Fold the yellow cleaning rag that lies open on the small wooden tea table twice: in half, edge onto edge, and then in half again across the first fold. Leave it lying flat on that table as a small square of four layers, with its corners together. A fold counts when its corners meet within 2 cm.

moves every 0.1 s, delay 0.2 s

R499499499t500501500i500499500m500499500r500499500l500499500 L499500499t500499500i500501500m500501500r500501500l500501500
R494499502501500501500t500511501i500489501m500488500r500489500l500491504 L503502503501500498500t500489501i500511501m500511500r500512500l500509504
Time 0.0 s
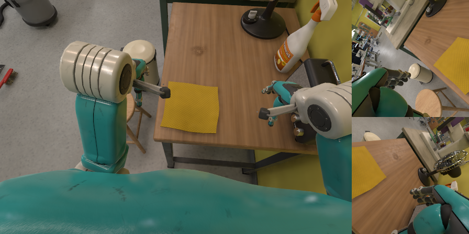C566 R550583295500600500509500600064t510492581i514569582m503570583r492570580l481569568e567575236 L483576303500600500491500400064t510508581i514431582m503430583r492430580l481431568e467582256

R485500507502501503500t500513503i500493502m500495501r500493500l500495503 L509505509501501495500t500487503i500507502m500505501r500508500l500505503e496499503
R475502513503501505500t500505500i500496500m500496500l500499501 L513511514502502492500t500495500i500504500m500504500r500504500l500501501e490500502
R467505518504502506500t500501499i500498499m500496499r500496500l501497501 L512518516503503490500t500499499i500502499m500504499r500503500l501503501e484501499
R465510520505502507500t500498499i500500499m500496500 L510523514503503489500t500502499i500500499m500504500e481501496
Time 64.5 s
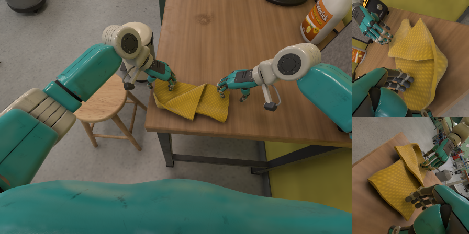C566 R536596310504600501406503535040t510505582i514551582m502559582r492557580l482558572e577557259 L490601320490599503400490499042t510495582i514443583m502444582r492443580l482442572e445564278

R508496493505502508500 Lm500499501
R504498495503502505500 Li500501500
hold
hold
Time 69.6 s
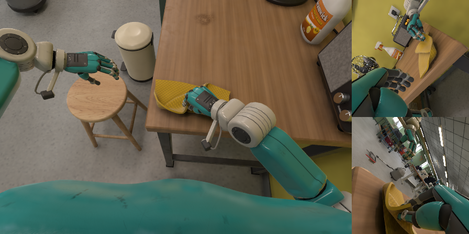C566 R507592302470590532435456562000t509524583i514535583m501532584r492528581l482530572e564577240 L458587317529595514406531485042t510495582i514443582m503443583r492443580l482442572e422560260

R489489521487502488500
R488495523487502488500
R488500523487501488500
R489504522487501488500
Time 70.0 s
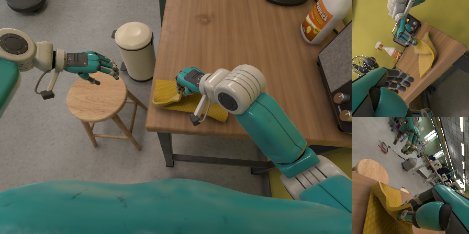C566 R503588310486598516431478569000t509524583i513534583m502532584r492528581l482530572e557576254 L458587317529595514406531485042t510495582i514443582m503443583r492443580l482442572e422560260

R489509521487502488500
R490512520487502488500i499484492
R491513518488501489500
R492514514489501490500
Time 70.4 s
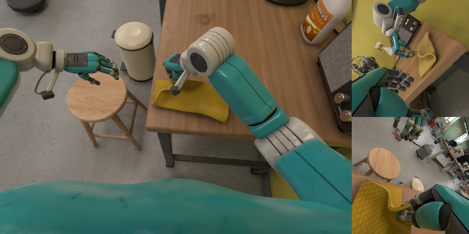C566 R499591319503600497431504572000t509524583i513534583m502532584r492528581l482530572e547570268 L458587316529595514406531485042t510495582i514443582m503443583r492443580l482442572e422560259

R494513510491501492500
R497510506493501493500t504531483
R499504504t503521490i499493496m501497497r499507501l498506501e490486509
R499500503t501499498i500510501m500513500r498518502l497517502e496489507
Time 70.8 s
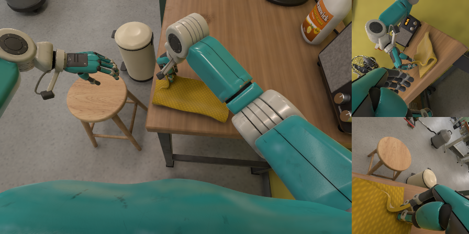C566 R496597324516597482434525571000t509524584i514534583m502532584r492528581l482530572e536563276 L458587316529595514406531485042t510495582i514443582m503443583r492443580l482442572e423560259

R500498502t501484499i501521500m500521499r500525500l499525500e497492505
R499498501t501479499i501519500m500522499r501518499l501520499e496493504
R499497501i501515499m501514499r501512498l502512498e496492504
R499497501t500492499i500506499r501506499l502505499e496492504
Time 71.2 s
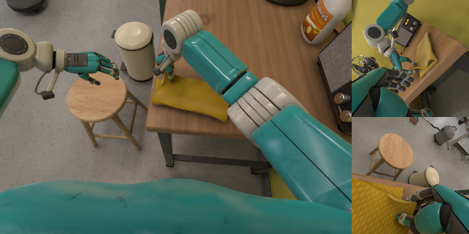C566 R495597326519596480435528571020t510517583i514547584m501547583r490548582l480550574e534559279 L458587316529595514406531485042t510495582i514443582m503443583r492443580l482442572e423560259

R500497502t500498500e496493504
R500498502e496493504
R499498501e495493504
R499497502t500501500e494491504
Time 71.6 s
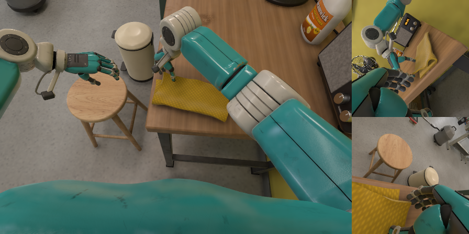C566 R494596328518596480435527571042t510505582i514557582m502556583r492557580l482558572e533556280 L458587316529595514406531485042t510495582i514443582m503443583r492443580l482442572e423560259

R496491507e487483506
R495484510500499500500t500499500l500501500e483476506
R503476502501494502500t500499500e506485507
R512471489502488503500e532497504
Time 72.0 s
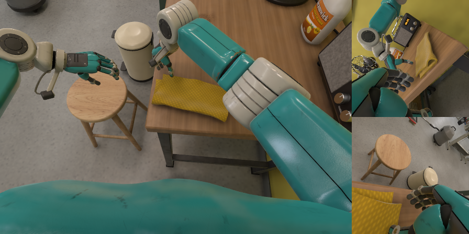C566 R493594331518596480435527571041t510505582i514557582m502556583r492557580l482558572e530552282 L458587316529595514406531485042t510495582i514443582m503443583r492443580l482442572e422560259

R523474478503484504500
R531482469502483505500
R537492464502482505500
R539501464503481505500
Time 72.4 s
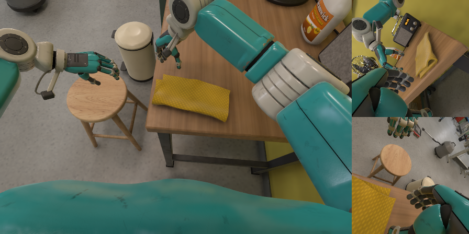C566 R500583324517598487420521556042t510505582i514557582m502556583r492557580l482559572e546552282 L459587316529595514406531485042t510495582i514443582m503443583r492443580l482442572e422560259

R537509466503481505500
R533516470502482504500
R527519477502485504500
R519520485501489503500
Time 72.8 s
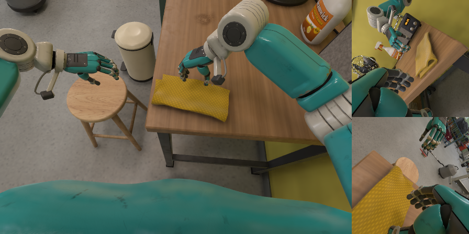C566 R515587311512599495407513534042t510505582i514557582m502556583r492557580l482559572e565557272 L458587316529595514406531485042t510495582i514443582m503443583r492443580l482442572e422560259

R512515492501493502500
hold
R501501499500499500500
R500500499
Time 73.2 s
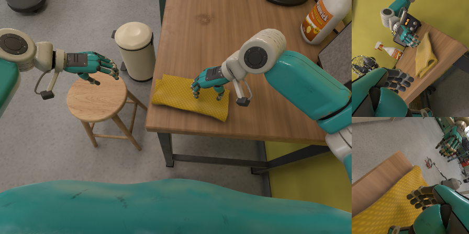C566 R520593308510600498403510523042t510505582i514557582m502556583r492557580l482559572e569559267 L458587316529595514406531485042t510495582i514443582m503443583r492443580l482442572e422560260

hold
R501501499 L501500498501500500500
R501508500 L503502499501501498500
R501514501 L505505500501503497500
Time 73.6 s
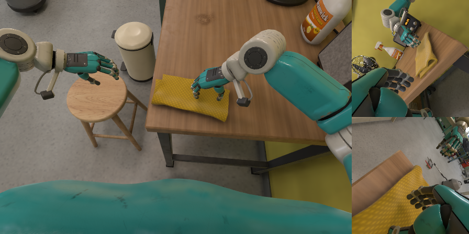C566 R520593308510599497403510523042t510505582i514557582m502556583r492557580l482559572e569559267 L458587316529595515406531485042t510495582i514443582m503443583r492443580l482442572e422560259

R500516501 L508508501501504495500
R500513499 L510510502501505493500
R501508498 L511511502502505493500
R500504499 L511510502502506493500
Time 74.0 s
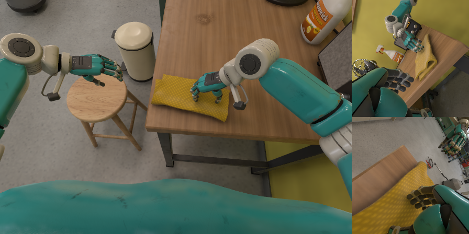C566 R520599308510599497403510523042t510505582i514557582m502556583r492557580l482559572e568561266 L461591317536592514408538491042t510495582i514443582m503443583r492443580l482442572e426563261

R497502500500499500500m500501500 L510510502502505493500
R493500500500498500500 L510510502501505494500
R488500501500497500500 L508507501501504495500
R485500501500496500500i500502501 L506505500501503496500
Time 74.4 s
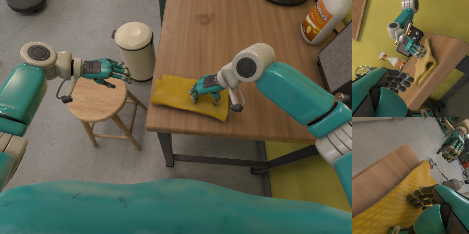C566 R519600309510599498403510521041t510505582i514556582m502556582r492557580l482559572e566562267 L466595319546588513412547499042t510495582i514443582m503443583r492443580l482442572e431566265

R485500501500496500500
R486500501500496500500m501502501
R488500500i500502500m501503501
R491500500500498500500
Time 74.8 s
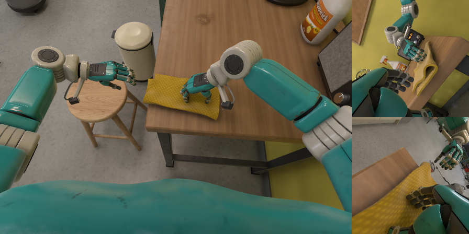C566 R513600309510600498402510517041t510505582i514556583m502556582r492557580l482559572e563562269 L467597319550586512413550502042t510495582i514443582m503443583r492443580l482442572e433567266

hold
R499500499i500502499
Rm500503500
hold
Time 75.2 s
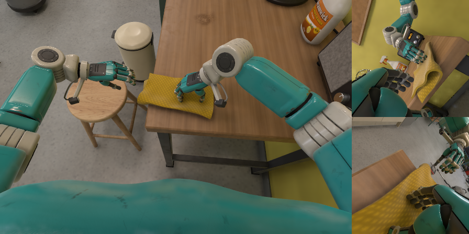C566 R510600310510600498402510514042t510505582i514556583m503556583r492557580l482559572e560562271 L467597319550586512413550502042t510495582i514443582m503443583r492443580l482442572e433567266

Ri500502500
L505503499500501498500t500505500i500496500m500495500r500495500l500496499
Rm499503500 L512510500500501494500
L519515501500502491500l500497499
L523516501500502491500t500501500m500499500
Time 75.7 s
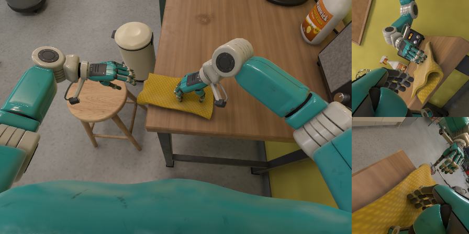C566 R510600310510600498402510514043t510505582i514558582m503557583r492557580l482559572e560562271 L468597319551585512414551502044t510496582i514442582m503442583r492442580l482441572e434567267

Rm500502501 L525511499500502493500
Ri500500501 L525506497
Rm500501501 L523501497
Ri500499500 L519498497
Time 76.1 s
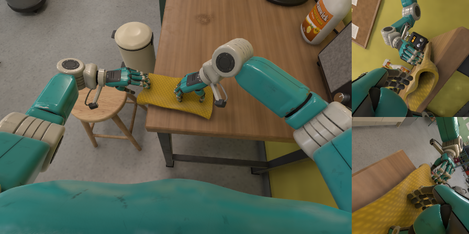C566 R510600310510600498401510514044t510505582i514558583m502558582r492557580l482559572e560562271 L477603320561579510421561504051t510500582i514439582m503438583r492438580l482438571e442569271

R500497499t500502500i500501500r500497500l500498500 L513496497t500494500i500506500m500505500r500505500l500505501
R500491499t500511500i500496500m500497500r500496500l500496500 L507494497
R503483498500504500500t500509499i500497500m500498499r500498500l500498500 L502491498t500494500i500506500m500505500r500505500l500505501
R508475497500512502500t500500501i500502500m500502499r500505500l499504499 L499490499t500495500i500506500m500505500r500505500l500502499
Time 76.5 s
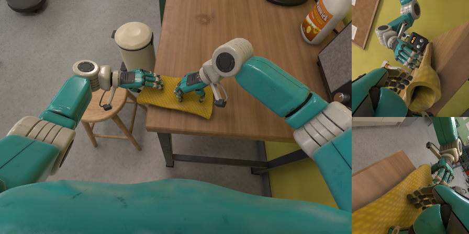C566 R510600310510600498401510514043t510505582i514558583m503558583r492556580l482558572e560562271 L484603319561578510421561504049t510498582i514440582m503440583r492439580l482439571e445571270

R515474495499518503500t500487501i500509500m500508500r500510500l499509498 L499491499t500495500i500506500m500505500r500505500l500500499
R523478494498519504500t500484500i500510499m500510500r500511500l500509497 L499493498t500495500m500505500r500505500l499499499
R528483493498519504500i500506499 L499495498t500496500i500505500m500505500r500505500l499498499
R530487492499520504500m500503500 L499497498t500496500i500504500m500505500r500505500l499498499
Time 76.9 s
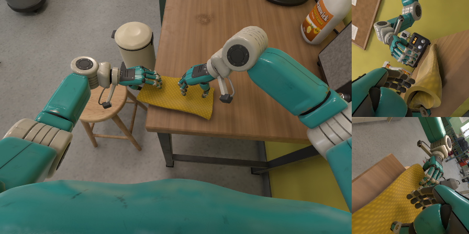C566 R514590309506600495405507532048t510504583i514562583m503561583r492561581l481562571e567559267 L485600319561578510421561504032t510490582i514449582m503447583r492447580l483447574e443571269

R531490491499520503500i500501500l500502499 L499498499t500496500i500504500m500505500r500505500l500497499
R531493491498519503500 Lt500496500i500504500m500505500r500505500l500493498
R531495492498519504500 Lt500496500i500504500m500505500r500505500
R532496492499519504500 Lt500496500i500504500m500505500r500505500
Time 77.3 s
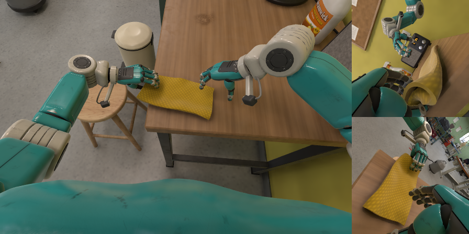C566 R525585306500600493416504554060t510496582i514566582m502566583r492566580l482564570e575558261 L484599319561578510421561504023t510486582i514454582m503453583r492452580l482447574e443571269

R532496491499519503500 Lt500496500i500504500m500505500r500505500
R532497491498520503500 Lt500496500i500504500m500505500r500505500
R531498491498519504500 Lt500496500i500504500m500506500r500505500
R529499492499518504500 Lt500495500i500504500m500506500r500505500
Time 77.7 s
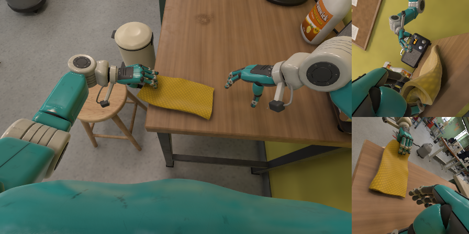C566 R538583303492599492434501575060t510496582i514566583m502566583r492566580l482565569e584553250 L484599319561578510421561504014t510482582i514459583m503459583r492458580l482443572e443571269

R525500493499515503500 Lt500495500i500505500m500506499r500505500
R519500494499512502500 Lt500494500i500505500m500507499r500506500
R512499496499508501500 L501497498500500502500t500492499i500506499m500507499r500506500
L502493498501501505500t500492499i500507498m500508498r500506500
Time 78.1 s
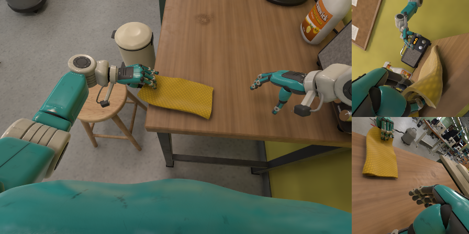C566 R551583300484599493457500590060t510496582i514566583m502566583r492566580l482565569e590543239 L484599319561578510421561504007t510480583i514463583m503464584r492465581l482442572e442571269

L503491498501502508500t500495499i500507498l500499500
L504490499501503509500e494493505
L504493499500502508500t500494498i499506498r500501499
L502496499t501480494i498506497m501507496
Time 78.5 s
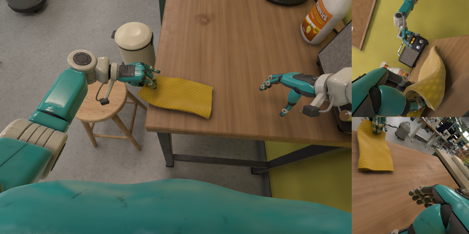C566 R553583300483598493462500592060t510496582i514566583m502566583r492566580l482565569e591542238 L485597319556582510417556506006t510482584i515465583m502466585r492471581l482441572e441571269

Lt503470488i498511495m502510495l500501500
Lt504463482i498515492m502512493
hold
Ll500501500
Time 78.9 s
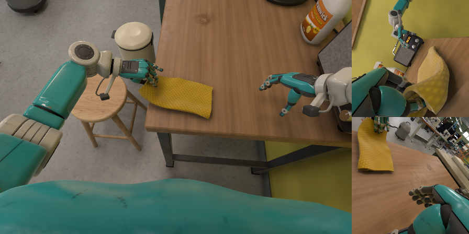C566 R553583300483598493462500592060t510496582i514566583m502566583r492566580l482565569e591542238 L486595319550586509414550507004t509481583i513467583m501467584r491471580l482441572e440569270

Li499516492l500502500
L499499499
L498499499
Ll500501500
Ll500502500
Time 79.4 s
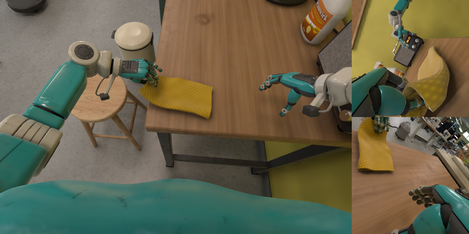C566 R553583300483598493462500592060t510496582i514566583m502566583r492566580l482565569e591542238 L486595319550586509414550507003t510479584i514466583m502466585r491471581l482444572e440569270

hold
R499499498
L500499498501500501500l500501500
R499500499 L502494498501501504500l500501500
R499500499 L506489497501501508500
L511485496502501513500l500501500
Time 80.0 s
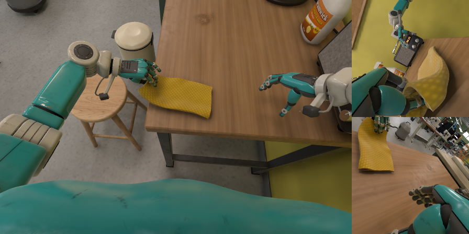C566 R553583299483598493462500592060t510496582i514566583m502566583r492566580l482565569e591542238 L486595319550586509413550508003t510479584i514467583m502466585r491471581l482446572e439569269

L516484495503502517500l500501500
L520487494503503519500l500501500
L523491494503502519500l500502500
L524496493503502519500
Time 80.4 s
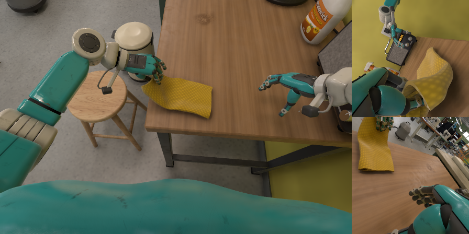C566 R553583300483598493462500592060t510496582i514566583m502566583r492566580l482565569e591542238 L491590318531594511405530511003t510480584i514467583m502467585r491471580l482448572e439566273

L524499493503502519500
L524503493503502519500l500502500
L523506493503503519500
L522509493502503519500
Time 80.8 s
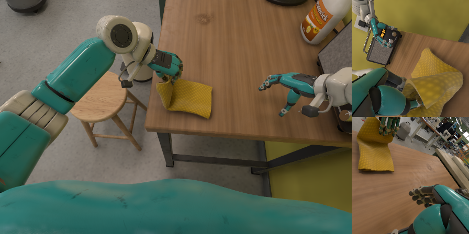C566 R553583300483598493462500592060t510496582i514566583m502566583r492566580l482565569e591542238 L499589316508599514401506515003t510480584i514467583m502467584r491471580l482449572e443564278

L521511494502502519500l500502500
L519512494503502518500
L516512495503502516500
L512511496502502513500l500502500
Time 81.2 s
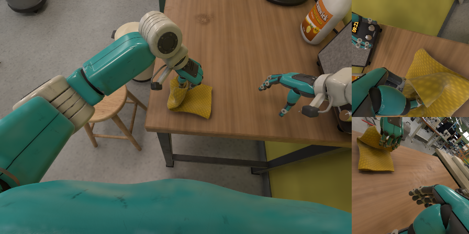C566 R553583299483598493462500592060t510496582i514566583m502566583r492566580l482565569e590542238 L508592314481597518404478518003t510480584i514467583m502467584r491471580l482451572e455562283

L507508497501501509500
L503504497501501505500
Ll500502500
hold
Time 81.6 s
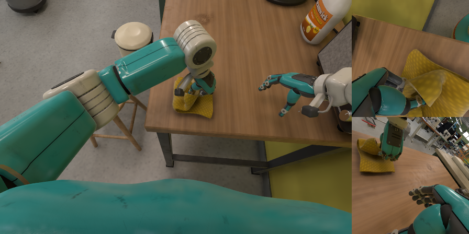C566 R553583299483598493462500592060t510496582i514566583m502566583r492566580l482565569e590542238 L513597312463590521411459519003t511480584i514468583m502467584r491471580l482454572e465560285

hold
L499500499l500502500
Lt503466483i498514493m502511494
L501499498t502476490i499505497m501503497r499494501l500498501
L502498498t500497498i500489501m500488500r498482502l500492501
L502498498t499513499i500480501m500477500r500475500l500487500
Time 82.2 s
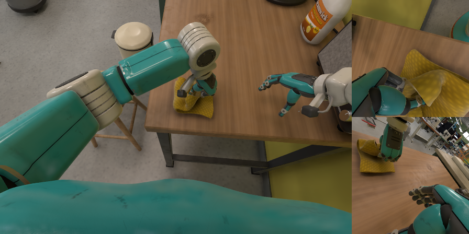C566 R553583299483598493462500592060t510496582i514566583m502566583r492566580l482565569e590542238 L513597312462590522412458519003t511480584i514468583m502467584r491471580l481456572e465560285

L502498498t499518498i500480499m501481498r501481500l500491500
L503497498t500517499i500484499m501487498r501490499l500494499
L503497498t500508499i500493499r501494499l501497499
L502498498t500502500m500498500
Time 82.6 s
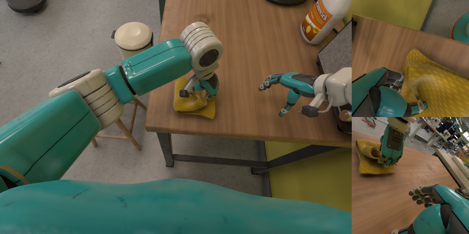C566 R553583299483598493462500592060t510496582i514566583m502566583r492566580l482565569e590542238 L514597312462590522412458519030t510488583i514450584m502448584r491449581l481444573e466560285

L502498498l500497499
L502498498
L502498498
L503497498
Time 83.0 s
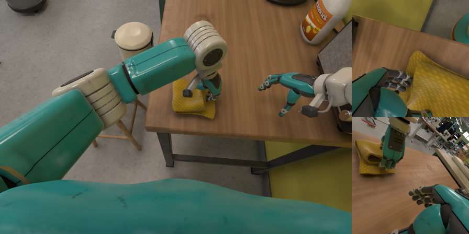C566 R553583299483598493462500592060t510496582i514566583m502566583r492566580l482565569e590542238 L516596312462590522412458519043t510496582i514443583m503443583r492443580l482443573e468559285

L504497498
L510493497
L515487495500499499500e513489504
L507475496500497495500e500486508
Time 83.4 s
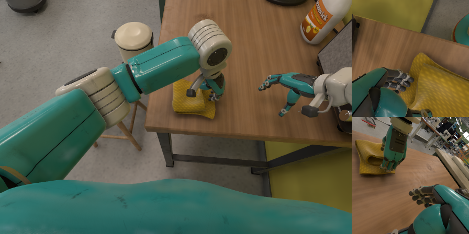C566 R553583299483598493462500592060t510496582i514566583m502566583r492566580l482565569e590542238 L518595311462590522412458519043t510496582i514443583m503443583r492443580l482442572e469559285

L493465499500496491500
L475466501500495489500
L463473502500494488500
L457482503500494488500
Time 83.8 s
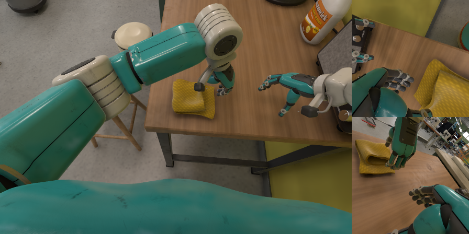C566 R553583300483598493462500592060t510496582i514566583m502566583r492566580l482565569e590542238 L520586310467592521408463516043t510496582i514443583m503443583r492443580l482442572e468555287

L455488503500494489500
L453492504500495489500
L453495504500495489500
L455497504500495490500
